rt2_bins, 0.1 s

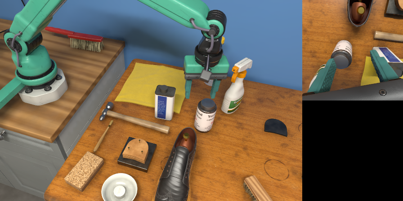R 572 18 1002, -1 0 -100, -95 -33 0, 64. Camera 604 -533 1498, -23 67 -70, 95 32 0

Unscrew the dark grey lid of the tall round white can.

0 132 136 123 128 127 126 107
